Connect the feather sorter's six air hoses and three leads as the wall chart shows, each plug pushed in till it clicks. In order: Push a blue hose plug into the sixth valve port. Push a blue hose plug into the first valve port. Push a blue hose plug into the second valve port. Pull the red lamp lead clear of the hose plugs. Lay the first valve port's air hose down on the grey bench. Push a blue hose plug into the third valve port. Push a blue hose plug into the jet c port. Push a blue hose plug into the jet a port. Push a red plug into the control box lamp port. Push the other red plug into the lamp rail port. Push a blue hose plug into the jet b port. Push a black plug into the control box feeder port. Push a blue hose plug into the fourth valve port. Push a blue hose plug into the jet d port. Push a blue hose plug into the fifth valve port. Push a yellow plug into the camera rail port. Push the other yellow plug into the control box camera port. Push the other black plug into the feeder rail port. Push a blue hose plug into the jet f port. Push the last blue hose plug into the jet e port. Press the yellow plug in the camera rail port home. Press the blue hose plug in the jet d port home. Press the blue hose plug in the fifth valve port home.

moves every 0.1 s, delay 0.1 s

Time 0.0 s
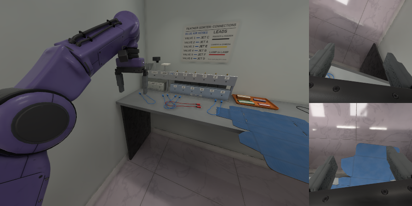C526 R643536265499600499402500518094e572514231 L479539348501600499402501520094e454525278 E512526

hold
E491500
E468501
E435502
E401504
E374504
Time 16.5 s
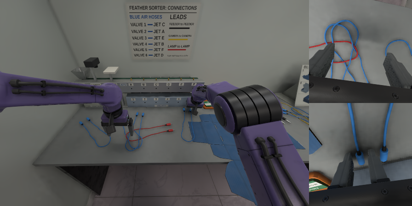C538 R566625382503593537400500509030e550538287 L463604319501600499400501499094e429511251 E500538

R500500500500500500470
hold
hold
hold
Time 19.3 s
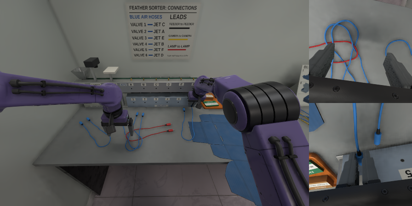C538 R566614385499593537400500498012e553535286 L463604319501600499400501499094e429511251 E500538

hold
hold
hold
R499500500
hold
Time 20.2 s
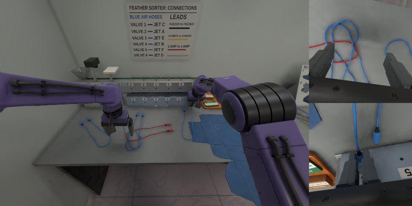C538 R565614386499593537400500498012e553536287 L463604319501600499400501499094e429511251 E500538

R500500501
hold
R500500502
R500500502
R500500502
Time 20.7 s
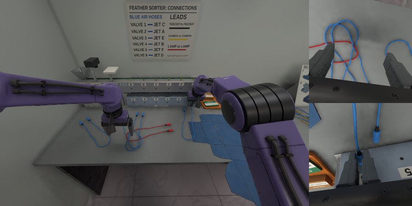C538 R565614387499593537400500498012e553536287 L463604319501600499400501499094e429511251 E500538

R500499503
R500500503
R499500504
hold
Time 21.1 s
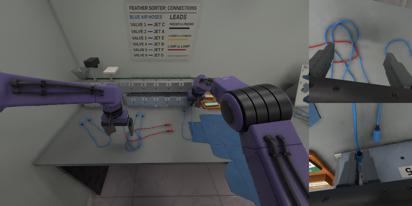C538 R565614387499593537400500498012e554537288 L463604319501600499400501499094e429511252 E500538

R499500504
R500500505
R500500505
hold
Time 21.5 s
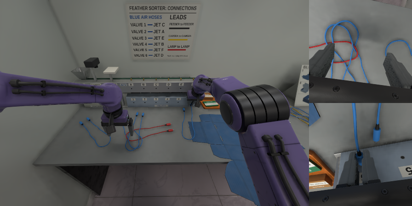C538 R565614388499593536400500498012e554538289 L463604319501600499400501499094e429512252 E500538

hold
R499500505
hold
R499500506
R500500506
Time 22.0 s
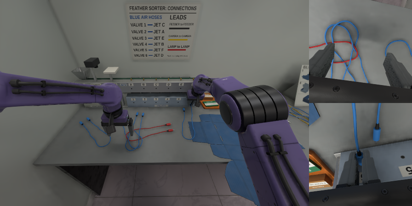C538 R565614388499593536400500498012e554539289 L463604319501600499400501499094e429512252 E500538

R500500507
hold
R500500505
hold
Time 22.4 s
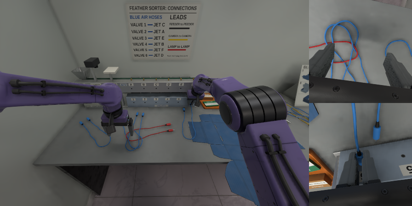C538 R565614389499593536400500498012e554539289 L463604319501600499400501499094e429512252 E500538

hold
R500500504
R500500505
R500500506
hold
R500500507
hold
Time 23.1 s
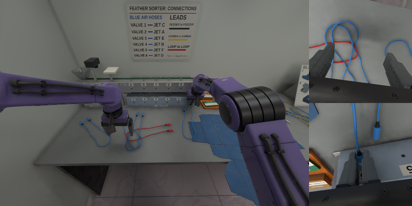C538 R565614390499593536400500498012e555540290 L463604319501600499400501499094e429512252 E500538

hold
hold
R500500505
R500500504
R500500502
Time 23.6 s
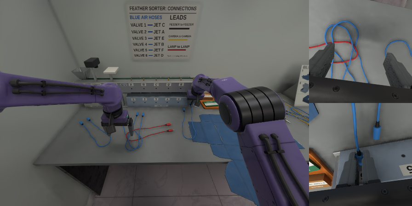C538 R565614390499593536400500498012e555540290 L463604319501600499400501499094e429512252 E500538

R500500501
R500500500
hold
R500499498
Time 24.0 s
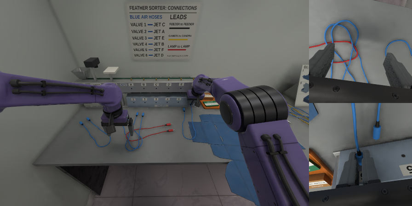C538 R565614389499593537400500498012e554539289 L463604319501600499400501499094e429511251 E500538

hold
R500499497
hold
hold
hold
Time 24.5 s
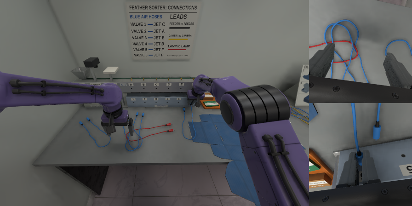C538 R565614389499593538400500498012e554538288 L463604318501600498400501499094e429511251 E500538

R500499498
R500499499499500500518
hold
hold
hold
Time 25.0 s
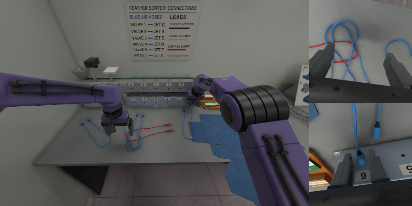C538 R565614389499593537400500498030e554538289 L463604319501600499400501499094e429512252 E500538

hold
Re507499500
R500500500e517496499
Re525495499
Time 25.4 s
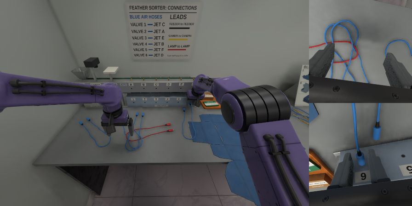C538 R565614389499593537400500498030e555538289 L463604319501600499400501499094e429511251 E500538

Re528496499
Re528498499
Re528500499
Re528502499
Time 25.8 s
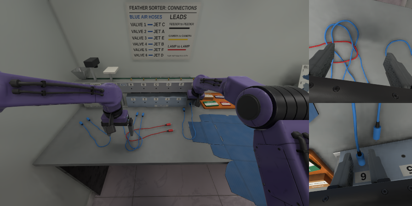C538 R565614389499593537400500498030e564537289 L463604319501600499400501499094e429512251 E500538

Re528505500
R500500500e528507500
Re528509500
Re528511501
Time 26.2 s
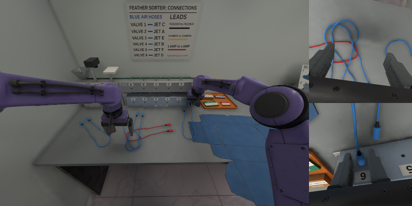C538 R565614389499593537400500498030e574538289 L463604319501600499400501499094e429511251 E500538

Re528514501
Re527516501
Re525518501
Re524520501
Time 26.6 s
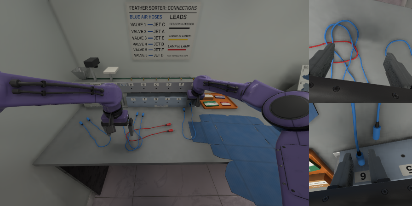C538 R565614389499593537400500498030e584543289 L463604319501600499400501499094e429511251 E500538

Re522522502
Re521524502
Re519526502
Re517528502
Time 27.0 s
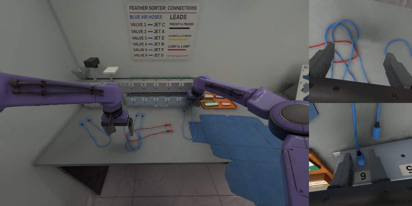C538 R565614389499593537400500498030e592551290 L463604319501600499400501499094e429512251 E500538

R499500500e513527502
R499494498
R499488494
R499479488e510493492
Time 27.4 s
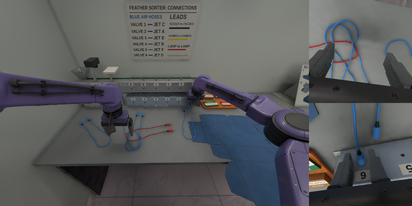C538 R565613388499593537400499498030e597560291 L463604319501600499400501499094e429511251 E500538

R500473482
R502472474
R504476466499499500500
R506481459
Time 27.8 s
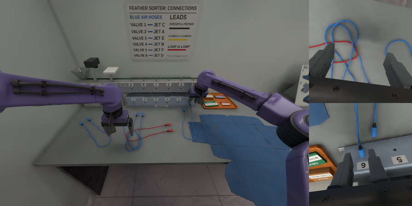C538 R565604381499593537400500498030e602556287 L463605319501600499400501499094e429512252 E500538

R509483456e530493470
R511486456
R513488457
R514489458
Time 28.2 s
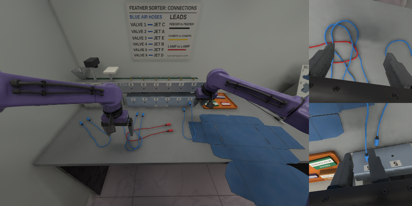C538 R569598366498593537400500497030e613553277 L463604319501600499400501499094e429511252 E500538

R515489458
R516490457e525509468
R518492457
R520494457
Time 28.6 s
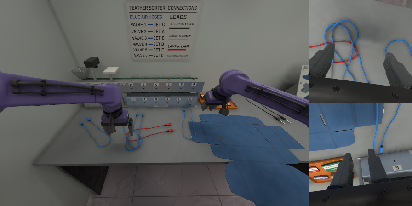C538 R575594351498593537400499497030e623554265 L463604319501600499400501499094e429512252 E500538

R521495459
R520497463
R518498469
R514499476
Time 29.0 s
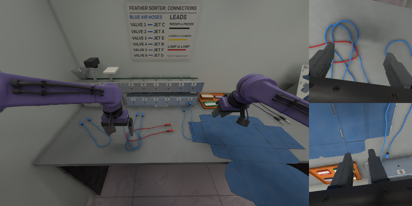C538 R582592337498593538400499497030e631560253 L463604319501600499400501499094e429512252 E500538

R510500482
R506501489
hold
hold
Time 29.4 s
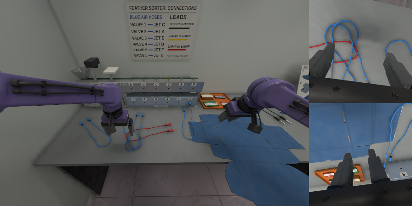C538 R586592331498593537400500497030e634565246 L463604319501600499400501499094e429512252 E500538

hold
hold
R500495500e500497501 L500495500e499497500
R500487500e500489501 L500487500e499489500
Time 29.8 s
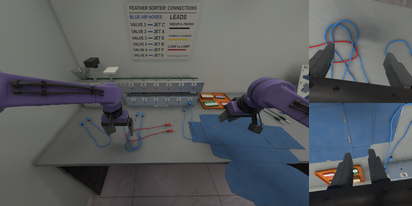C538 R586592330499593536400500497030e634565246 L463604319501600499400501499094e429511251 E500538

R500478500e500480500 L500478500e499480499
R499473500e500475500 L500474499e500475499
R500473500e500474500 L500474499e500475500
R500478500e500477499 L500478500e500476501
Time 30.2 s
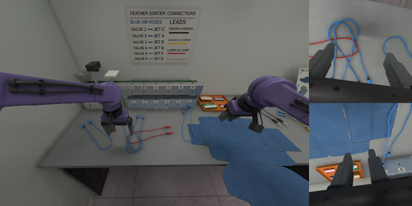C538 R586591331498593536400499497030e634566246 L463603319501600499400501499094e428513251 E500538

R500487500 L500486500
L500495500
hold
hold
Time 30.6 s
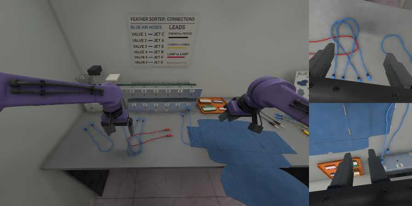C538 R586591331499593536400500497030e634565246 L463604318501600499400501499094e428511251 E500538

hold
hold
B506500500
B520500500
B535500499
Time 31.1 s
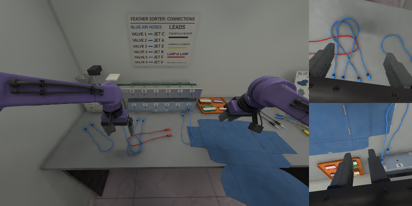C538 R586591331498593537400499497030e634565247 L463604319501600499400501499094e428512252 E500538

B542500496
B538500495
B524499496
hold
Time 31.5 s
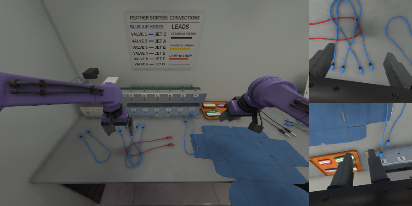C538 R586591330499593536400500497030e634564245 L463604318501600498400501499094e428511249 E500538

hold
hold
hold
hold
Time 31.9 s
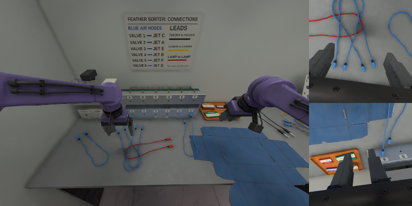C538 R586591331498593537400499497030e634565248 L463603319501600499400501499094e428512252 E500538

hold
hold
hold
hold
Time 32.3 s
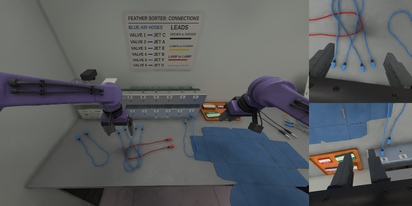C538 R586591331498593536400499497030e634565247 L463604319501600499400501499094e428511251 E500538

hold
L498502504502498500496 B500500500
L495505508503496500487
L491509513506493501500
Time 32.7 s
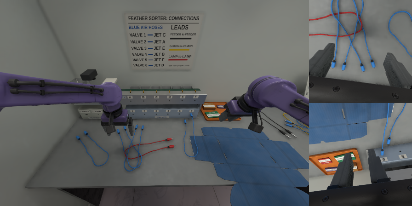C538 R586591331499593536400499497030e634565246 L463604319501600499400501498090e428511251 E500538

L489513518507491501489
L487516522509489501500
L485519524510487501489
L484522525511486502500
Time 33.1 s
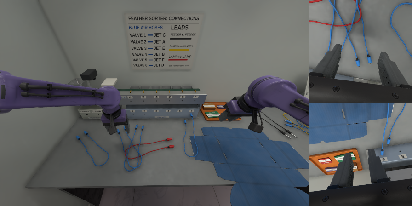C538 R586591331499593536400500497030e634565246 L459608325499600507401500488070e431512253 E500538

L484524524511486503490
L484524524511486503500
L485524523510486502490
L484525522510486503500
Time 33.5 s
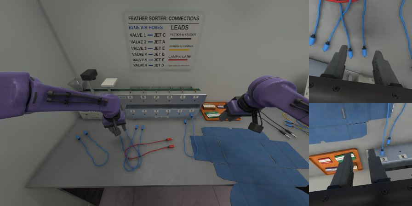C538 R586591331499593536400500497030e634565246 L453617334494598519404500471049e438513258 E500538

L485526520509487503494
L487525517508489504500
L490521514506491503497
L493516511504493502500
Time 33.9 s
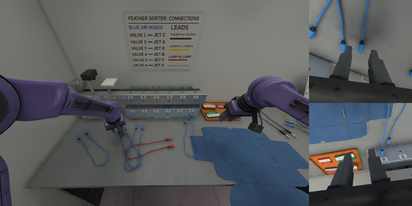C538 R586591331499593536400500497030e634565246 L447626341486595528410500455033e448517264 E500538

L495511507503495502500
L497507504502497501500
hold
hold
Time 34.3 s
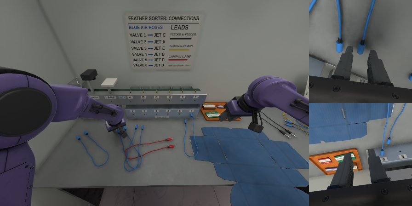C538 R586591331499593536400500497030e634565246 L445631344482593531414500449030e454520268 E500538

hold
L499502500
L499504500
L499507500500499500500
L499508500
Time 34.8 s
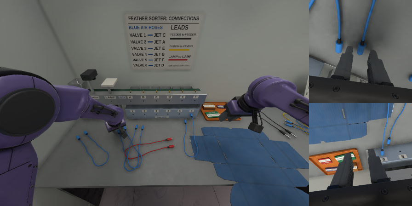C538 R586591331499593536400499497030e634565246 L445632344482593531414500449030e454520269 E500538

L499509500
L499509501
L499507501
L499505500
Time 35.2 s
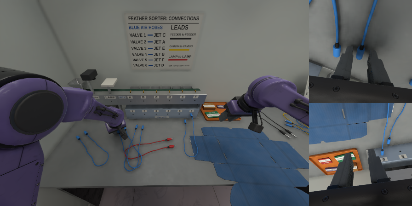C538 R586591331499593536400499497030e634565246 L445635344482593531415500448030e456522271 E500538

hold
hold
hold
L500500500501500500470
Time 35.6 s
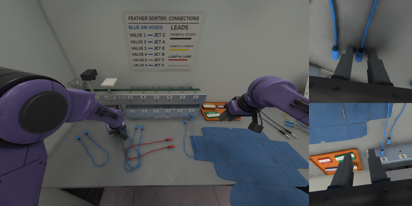C538 R586591331499593536400499497030e634565246 L444636344482593531414500448030e456523271 E500538

hold
hold
hold
hold
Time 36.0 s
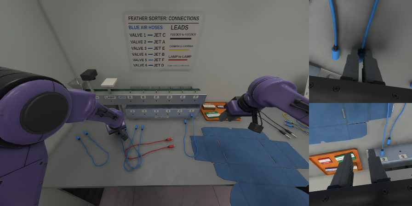C538 R586591331499593536400499497030e634565246 L444636344482593532415501448013e456523271 E500538

hold
L500496501500501500500
L501492502500503501500
L502486503500505501500
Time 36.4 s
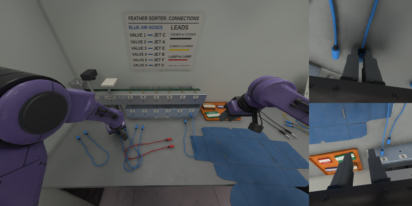C538 R586591331499593536400499497030e634565246 L444636344482593532414501449013e456523271 E500538

L503483505500508501500
L505484507500510500500
L507487509500511500500
L511491510500512500500
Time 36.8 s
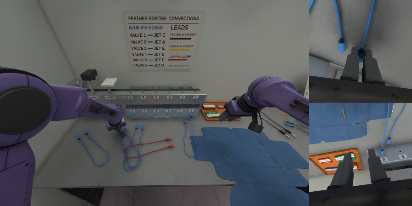C538 R586591331498593536400499497030e634565247 L446630346484593533409500458013e453520269 E500538

L515492511500513500500
L519494511500513500500e488501504
L521494512500513500500
L522495512500512500500
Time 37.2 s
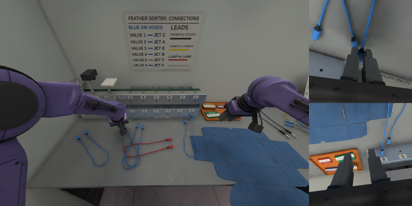C538 R586591331498593536400499497030e634565246 L451627350489593535404499473013e448520269 E500538

L522496513500512499500
L523497513501511499500
L521497515501511499500
L518499516500510500500
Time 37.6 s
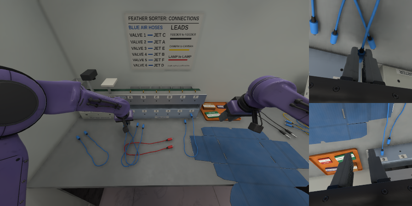C538 R586591331499593536400500497030e634565246 L460626355495593537401500487013e446521272 E500538

L514500518500509500500
L509501518500506500500
L504500517
L501499514500502500500
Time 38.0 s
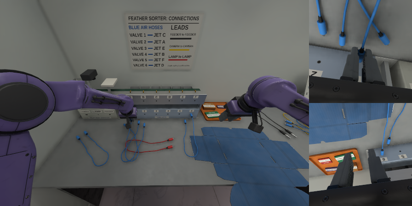C538 R586591331499593536400500497030e634565246 L464626362499593537400500498013e444525276 E500538

L499499511
hold
hold
L500500500
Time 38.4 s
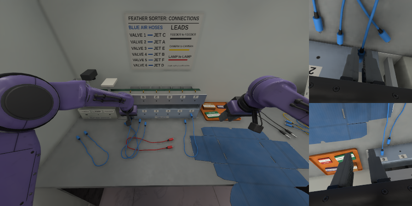C538 R586591331499593536400500497030e634565246 L464626365499593537400500499013e443527279 E500538

hold
hold
L501500501
L501500502
L502500502
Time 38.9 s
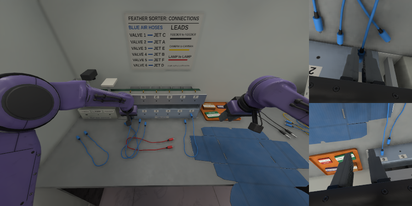C538 R586591331499593536400499497030e634565246 L464626365499593537400500499013e443528279 E500538

L502500502
L501499502
hold
hold
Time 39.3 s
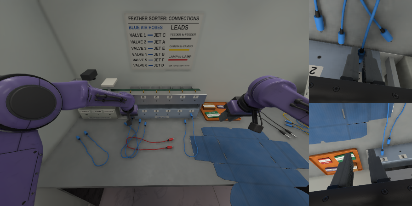C538 R586591331499593536400500497030e634565246 L465626366499593537400500499013e443528279 E500538

hold
hold
hold
hold
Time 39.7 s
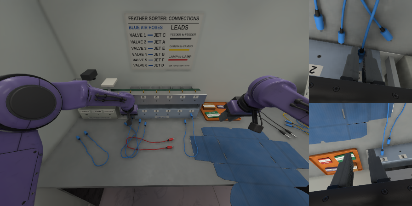C538 R586591331499593536400499497030e634565246 L465626366499593537400500499013e443528279 E500538

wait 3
L499500501
hold
L499501500
hold
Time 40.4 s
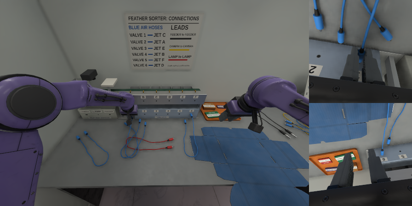C538 R586591331499593536400499497030e634565246 L465626367499593537400500499013e443528280 E500538

hold
L500500500
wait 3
L500499501
L500499502
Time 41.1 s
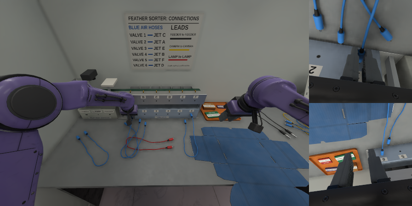C538 R586591331499593536400499497030e634565246 L465626367499593537400500499013e443528280 E500538

L500500503
L500499504
hold
L500499504
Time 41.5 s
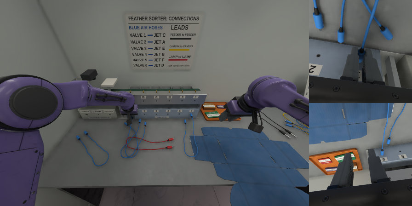C538 R586591331499593536400500497030e634565247 L465626367499593536400500499013e443529280 E500538

L500499504
hold
hold
L500499504
L500499505
